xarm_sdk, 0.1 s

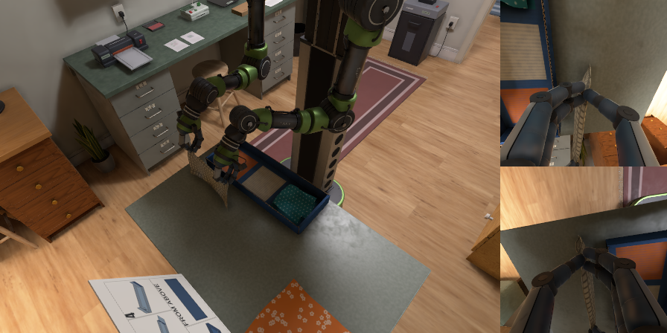R 521 -99 132, 15 0 -99, -99 2 -15, 0, tips 0 -6 146, 12 7 147, -12 5 147. L 518 113 130, 15 0 -99, 99 3 15, 0, tips 0 8 144, 12 -6 145, -12 -4 147. Base. Camera 828 678 950, -38 -52 -77, -75 65 -7
right.set_servo_cartesian([520.8, -99.3, 131.5, -171.5, -0.1, -91.3])
right.set_gripper_position(0)
right.move_thumb(0.0, -6.1, 145.9)
right.move_index(11.5, 7.1, 146.8)
right.move_middle(-11.5, 5.5, 146.8)
left.set_servo_cartesian([518.2, 113.0, 130.1, 171.2, 0.1, 91.8])
left.set_gripper_position(0)
left.move_thumb(0.0, 8.2, 144.3)
left.move_index(11.5, -6.3, 144.8)
left.move_middle(-11.5, -3.7, 146.5)
base.move(0.0, 0.0, 0.0)

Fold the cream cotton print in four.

right.set_servo_cartesian([516.3, -99.2, 136.4, -173.8, -0.2, -91.3])
right.move_thumb(0.0, 3.1, 141.9)
right.move_index(11.5, 0.7, 144.5)
right.move_middle(-11.5, -1.5, 144.0)
left.set_servo_cartesian([513.4, 113.4, 135.9, 173.7, 0.1, 91.8])
left.move_thumb(0.0, 4.0, 142.6)
left.move_index(11.5, -5.5, 144.4)
left.move_middle(-11.5, 1.9, 144.4)
base.move(0.0, 0.2, 0.0)
